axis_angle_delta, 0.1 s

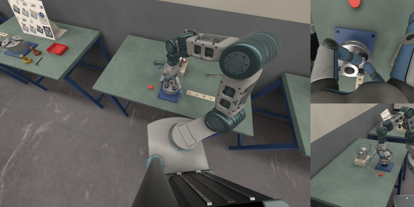R 433 26 103, 0 0 -100, 49 -87 0, 11, tips 0 -13 128, 124 0 138, 0 16 132, -124 0 138. Base. Camera -1 157 684, 42 -4 -91, -9 -100 0

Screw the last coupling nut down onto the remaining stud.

position: 0.0 0.1 -1.0; rotation: 0.00 0.00 1.00 26.0; gripper: 0.8; thumb: 0.0 0.0 0.0; index: -0.1 0.0 0.1; middle: 0.0 -0.3 -0.4; ring: 0.0 0.0 0.0
base: 0.0 0.0 0.0
